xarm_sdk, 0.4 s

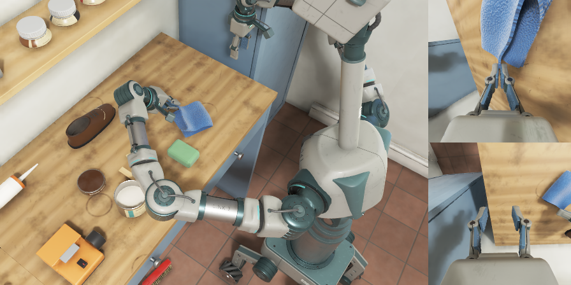R 535 -118 156, 0 0 -100, -5 100 0, 50. L 608 125 40, -13 -70 -71, 13 69 -71, 2. Camera 23 733 1052, 32 -47 -82, -78 -62 5
right.set_servo_cartesian([535.2, -117.5, 156.4, 180.0, -0.1, -176.9])
right.set_gripper_position(441)
left.set_servo_cartesian([607.8, 125.2, 40.3, -134.9, 0.2, 169.4])
left.set_gripper_position(21)

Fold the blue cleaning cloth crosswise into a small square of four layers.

right.set_servo_cartesian([535.3, -117.3, 156.3, 179.9, -0.2, -176.9])
left.set_servo_cartesian([608.4, 127.9, 39.5, -132.8, 0.3, 169.4])
left.set_gripper_position(0)
